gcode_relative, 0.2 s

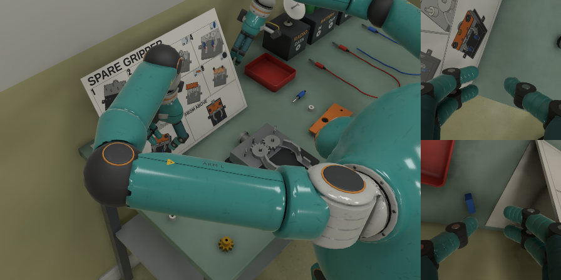R 596 -174 103, 15 33 -93, -45 86 24, 28, tips 0 -23 146, 12 22 147, -12 22 147. L 471 217 135, 4 1 -100, -95 -31 -4, 27, tips 0 23 145, 12 -21 147, -12 -21 147. Base. Camera -67 637 915, 45 -48 -75, -71 -71 3

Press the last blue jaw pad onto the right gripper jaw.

T1 G91 G1 X21.5 Y-1.2 Z-16.2 A0.0 B-0.1 C0.3 S27.7
T2 G91 G1 X0.0 Y0.0 Z0.0 A0.0 B0.0 C0.0 S26.9
